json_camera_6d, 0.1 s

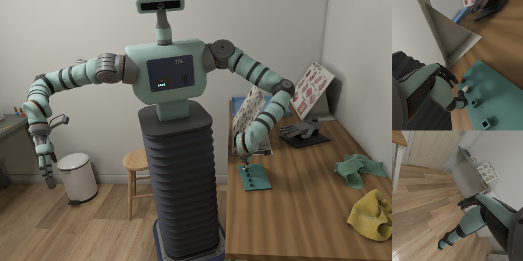R -485 124 904, 9 90 42, 27 39 -88, 81, tips 13 -10 103, 18 89 104, 3 90 105. L 210 151 1142, 8 87 48, 3 48 -88, 10, tips 14 -23 90, 15 -56 91, 5 -37 62. Base. Camera 676, -8 -90 -42
{"right": {"position": [-0.485, 0.124, 0.904], "rotation": [0.958, -0.191, 0.213, 0.274, 0.389, -0.880], "gripper": 0.081, "thumb": [0.013, -0.010, 0.103], "index": [0.018, 0.089, 0.104], "middle": [0.003, 0.090, 0.105]}, "left": {"position": [0.210, 0.151, 1.142], "rotation": [0.996, -0.086, -0.013, 0.030, 0.476, -0.879], "gripper": 0.010, "thumb": [0.014, -0.023, 0.090], "index": [0.015, -0.056, 0.091], "middle": [0.005, -0.037, 0.062]}, "base": [0.000, 0.000, 0.000]}

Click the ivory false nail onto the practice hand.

{"right": {"position": [-0.484, 0.124, 0.904], "rotation": [0.958, -0.191, 0.214, 0.274, 0.388, -0.880], "gripper": 0.081, "thumb": [0.013, -0.010, 0.103], "index": [0.018, 0.089, 0.104], "middle": [0.003, 0.089, 0.105]}, "left": {"position": [0.211, 0.152, 1.144], "rotation": [0.996, -0.085, -0.017, 0.026, 0.477, -0.878], "gripper": 0.010, "thumb": [0.014, -0.024, 0.090], "index": [0.014, -0.056, 0.091], "middle": [0.005, -0.037, 0.062]}, "base": [0.000, 0.000, 0.000]}
